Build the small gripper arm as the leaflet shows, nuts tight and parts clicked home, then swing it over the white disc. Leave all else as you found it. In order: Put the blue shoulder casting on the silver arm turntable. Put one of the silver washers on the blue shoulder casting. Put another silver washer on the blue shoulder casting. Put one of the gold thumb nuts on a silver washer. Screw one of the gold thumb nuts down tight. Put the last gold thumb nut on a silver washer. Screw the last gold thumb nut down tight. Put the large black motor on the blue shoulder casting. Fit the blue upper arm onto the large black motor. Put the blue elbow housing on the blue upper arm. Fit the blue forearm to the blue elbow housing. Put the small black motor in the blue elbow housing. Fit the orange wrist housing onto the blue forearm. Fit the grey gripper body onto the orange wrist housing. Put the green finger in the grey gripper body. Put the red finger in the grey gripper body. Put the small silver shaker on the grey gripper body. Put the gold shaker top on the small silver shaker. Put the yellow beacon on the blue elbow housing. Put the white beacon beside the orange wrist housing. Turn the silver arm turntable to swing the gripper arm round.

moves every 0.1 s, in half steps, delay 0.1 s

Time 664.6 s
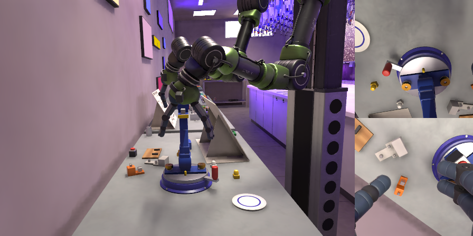C510 R492539525501600501574500433051t500465645i512533646m488533646e567508569 L503549436501600501404500529126t500575645i512426647m488426647e594511472

R503498516 B502505500
R503498518 B502506500
R502500520 B502507500
R503500522 B502508500
R503498524 B503508501
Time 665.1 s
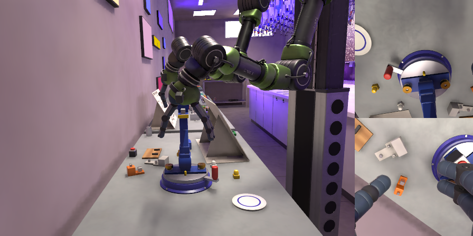C510 R492539525501600501574500433051t500465645i512533646m488533646e567509568 L503549433501600501404500529126t500575645i512426647m488426647e594511470

R504498526 B503509501
R502498527 B503509500
R502500529 B503510500
R503498530 B503510500
R503500532 B503511500
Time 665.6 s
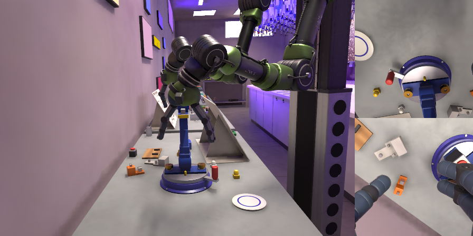C510 R492539524501600501574500433051t500465645i512533646m488533646e569511565 L503549427501600501404500529126t500575645i512426647m488426647e593511463

R503498532 B503512500
R504498534 B504512500
R504500534 B504512500
R503500537 B504513501
R501500539 B504514501
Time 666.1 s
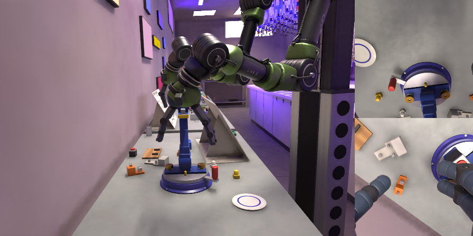C510 R492539524501600501574500433051t500465645i512533646m488533646e571512561 L502549421501600501404500529126t500575645i512426647m488426647e593511457

R503498539 B504514500
R506498540 B504514500
R504498543 B504514500
R504498543 B504515500
R503500543 B505515500
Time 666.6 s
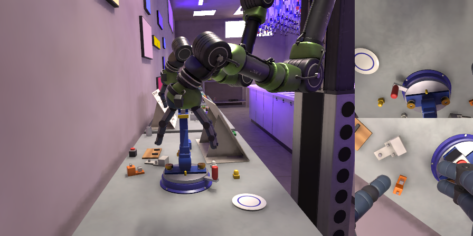C510 R492539524501600501574500433051t500465645i512533646m488533646e572513558 L502549414501600501404500529126t500575645i512426647m488426647e593511450

R504500543 B505516501
R503500543 B505516501
R503500545 B505516500
R506498546 B505516500
R504498549 B505517500
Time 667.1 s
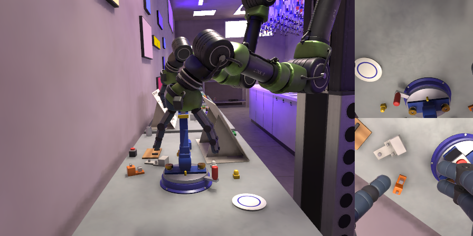C510 R492539524501600501574500433051t500465645i512533646m488533646e575515552 L502549404501600501404500529126t500575645i512426647m488426647e592511440

R504498547 B505517500
R504500547 B505517500
R504498547 B505517501
R504498549 B505517501
R504500549 B505517500
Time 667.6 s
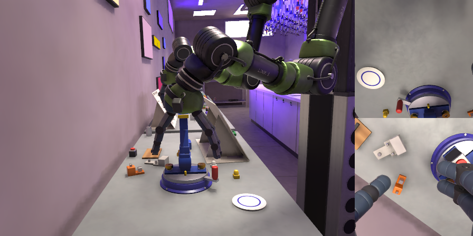C510 R492539523501600501574500433051t500465645i512533646m488533646e577516547 L501549395501600501404500528126t500575645i512426647m488426647e592511432

R504500549 B505517500
R504498547 B505517500
R504498547 B505517501
R504498549 B505517500
R504500549 B505517500
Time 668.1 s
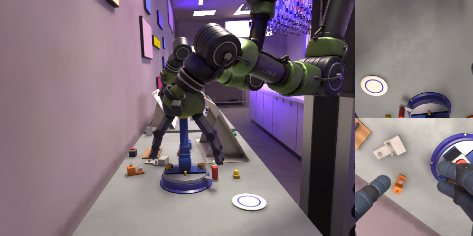C510 R492539523501600501574500433051t500465645i512533646m488533646e579517541 L501549385501600501404500528126t500575645i512426647m488426647e592511422

R504500547 B505517500
R504500547 B505517501
R504498547 B505516501
R504498547 B505516500
R504498547 B505516500
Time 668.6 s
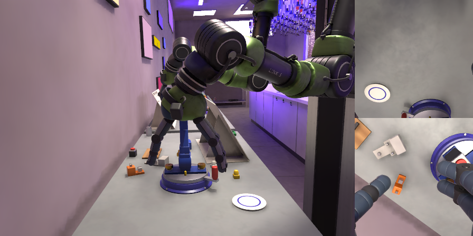C510 R491539523501600501574500433051t500465645i512533646m488533646e582517532 L501549375501600501404500528126t500575645i512426647m488426647e591511411

R503500545 B505516500
R505500544 B505516501
R505500544 B505516500
R504498543 B504515500
R504498541 B504515500
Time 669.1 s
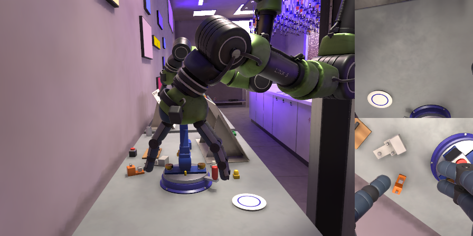C510 R491539523501600501575500433051t500465645i512533646m488533646e583517527 L500549367501600501404500528126t500575645i512426647m488426647e591511404

R504498541 B504514501
R504498541 B505514500
R501500539 B504514500
R501500539 B504513500
R503498537 B504512501
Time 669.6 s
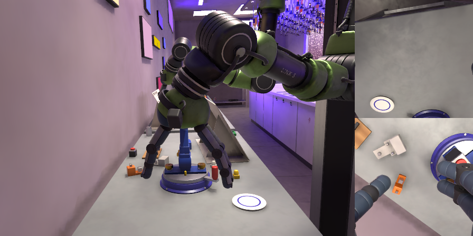C510 R491539523501600501575500433051t500465645i512533646m488533646e584518518 L500549358501600501404500528126t500575645i512426647m488426647e590511394

R505498536 B504512501
R504500534 B503512500
R503500532 B503512500
R505498532 B503511500
R504498528 B503510500
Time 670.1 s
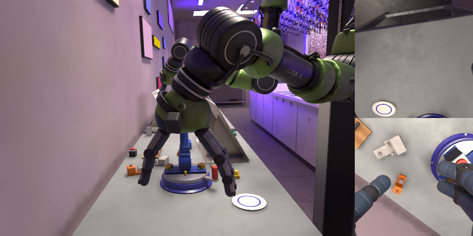C510 R491539523501600501575500433051t500465645i512533646m488533646e584518514 L500549352501600501404500528126t500575645i512426647m488426647e590511389

R504500528 B503510500
R502500529 B503510500
R502500527 B503509500
R503498524 B503507500
R503498522 B502507500
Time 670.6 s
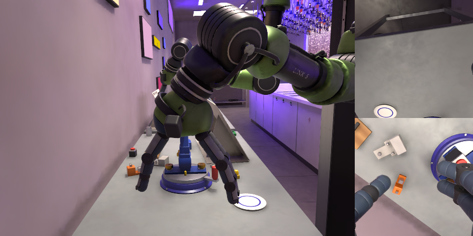C510 R491539523501600501575500433051t500465645i512533646m488533646e584518508 L500549346501600501404500528126t500575645i512426647m488426647e590511383

R502500520 B502507500
R503500518 B502506500
R505498515 B502505501
R502498514 B501505501
R502498514 B501505500
